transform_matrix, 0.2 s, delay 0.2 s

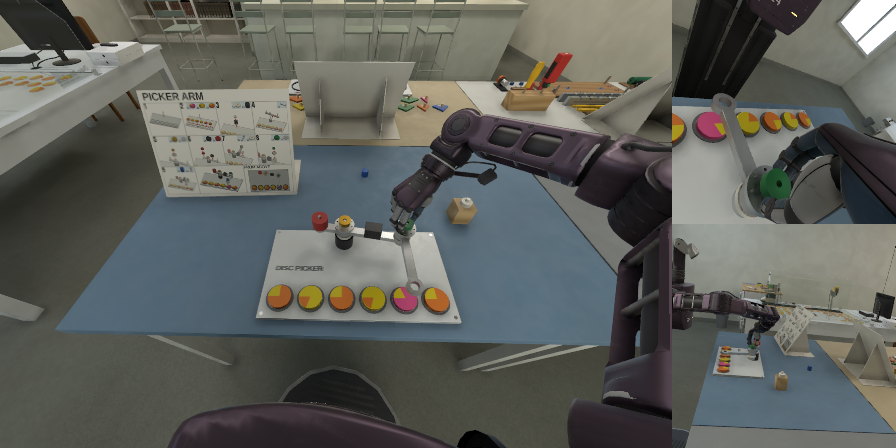R 468 -81 128, 0 0 -100, -70 71 1, 23, tips 13 21 104, 20 58 105, 5 56 105, -8 34 54, -18 33 49. Base. Camera 126 13 512, 62 12 -78, 19 -98 0
matrix: -0.715 -0.700 -0.003 0.468 -0.700 0.715 0.004 -0.081 -0.001 0.005 -1.000 0.128; gripper: 0.023; thumb: 0.013 0.021 0.104; index: 0.020 0.058 0.105; middle: 0.005 0.056 0.105; ring: -0.008 0.034 0.054; little: -0.018 0.033 0.049
base: 0.000 0.000 0.000

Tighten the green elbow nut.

matrix: -1.000 -0.023 0.001 0.468 -0.023 1.000 -0.003 -0.082 -0.001 -0.003 -1.000 0.128; gripper: 0.006; thumb: 0.014 0.037 0.099; index: 0.019 0.050 0.103; middle: 0.005 0.048 0.102; ring: -0.008 0.034 0.051; little: -0.017 0.033 0.046
